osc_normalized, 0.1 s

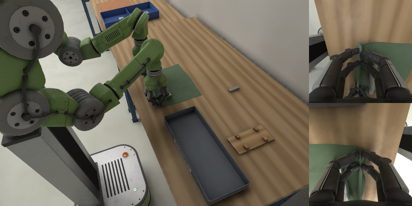R 369 -35 875, 0 0 -100, -100 -1 0, 0, tips 19 -8 146, 18 8 146, -18 7 146, -18 -9 146. L 376 151 903, 0 1 -100, 100 1 0, 0, tips 17 5 146, 18 -9 147, -18 -7 146, -18 6 147. Base. Camera 203 -609 1498, 18 66 -73, 94 -34 -8

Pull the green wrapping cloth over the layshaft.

[0.001, 0.001, 0.023, 0.000, 0.000, 0.000, 1.00, 0.000, 0.000, 0.000, 0.000, 0.000, 0.000, 0.000, 0.000, 0.000, 0.000, 0.000, 0.000, 0.000, 0.000, 0.000, 0.000, 0.000, 0.000, 1.00, 0.000, 0.000, 0.000, 0.000, 0.000, 0.000, 0.000, 0.000, 0.000, 0.000, 0.000, 0.000, 0.000, 0.000, 0.000]
